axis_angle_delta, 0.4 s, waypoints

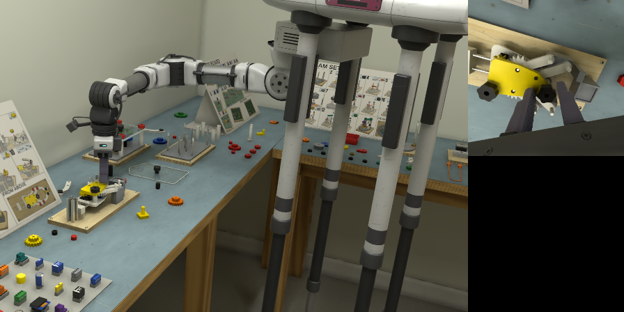R 514 451 84, 1 -1 -100, 70 -71 1, 31. Base. Camera -516 1405 661, 51 -79 -34, -82 -57 9

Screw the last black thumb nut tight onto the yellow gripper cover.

position: 0.0 0.0 0.1; rotation: -0.01 0.01 1.00 56.1
base: 0.0 0.0 0.0
